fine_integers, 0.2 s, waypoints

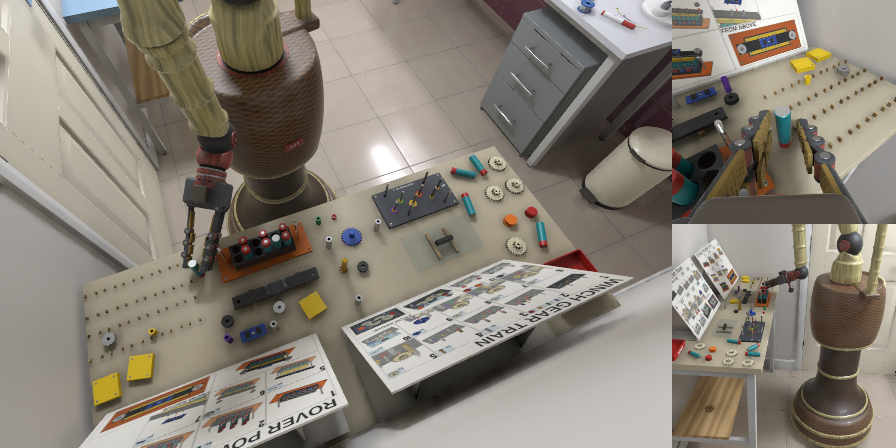R 399 -367 45, 63 -62 -47, -71 -71 -1, 31. Base. Camera 812 -298 774, -38 29 -88, 57 82 2
39851,-36710,4494,22245,-9250,13335,3121,0,0,0

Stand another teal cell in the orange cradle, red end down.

40089,-36843,5510,24403,-10139,10499,3122,1,7,0
